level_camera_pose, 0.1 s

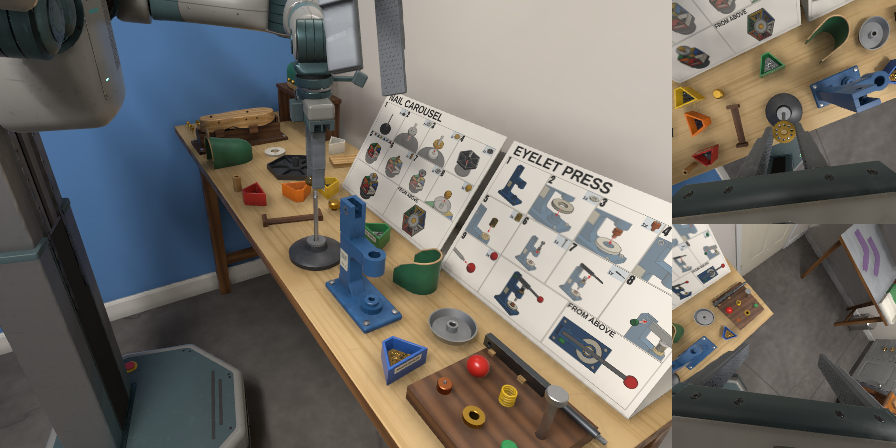R 33 82 395, 10 91 -41, -38 -34 -86, 128. L -38 380 815, 0 100 1, 24 1 -97, 41. Base. Camera 574, 0 52 86, 100 -1 0
R508521349510591459462466414128 L491595454500600501524501403041 B500500500

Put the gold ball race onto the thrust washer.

R508521349510591459462465414128 L491598454500600501524500403035
